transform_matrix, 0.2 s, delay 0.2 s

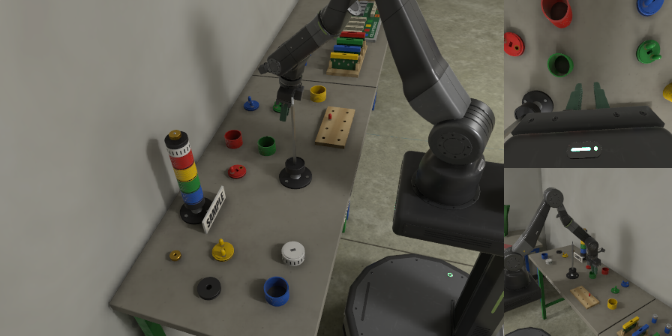R 547 -181 101, 18 1 -98, 4 -100 0, 22. Base. Camera 200 856 911, 31 -66 -69, -94 -33 -10
matrix: 0.984 0.040 0.176 0.547 0.039 -0.999 0.011 -0.181 0.176 -0.004 -0.984 0.101; gripper: 0.022
base: 0.000 0.000 0.000

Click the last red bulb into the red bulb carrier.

matrix: 0.958 -0.229 0.172 0.491 -0.225 -0.973 -0.043 -0.227 0.177 0.003 -0.984 0.093; gripper: 0.026
